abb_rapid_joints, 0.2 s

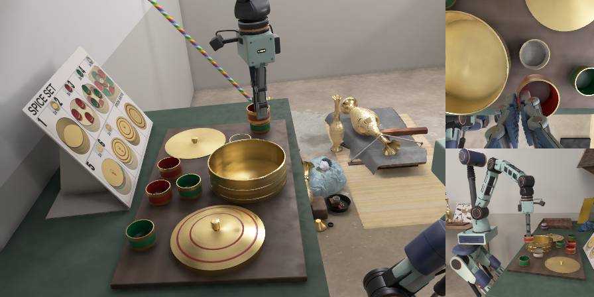R joints 6 24 -34 99 15 62 -53, 434 -258 137, 0 0 -100, 15 -99 0, 5. Torso joints 258. Camera 529 645 567, 0 -87 -50, -99 7 -12
MoveAbsJ [5.7,23.6,-34.2,99.0,14.8,61.9,-53.1], vmax, fine, tool0;
g_MoveTo 4.8;
Set_torso [258.4];

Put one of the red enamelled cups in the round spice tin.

MoveAbsJ [2.1,25.4,-32.6,96.5,15.1,62.5,-47.6], vmax, fine, tool0;
g_MoveTo 0.0;
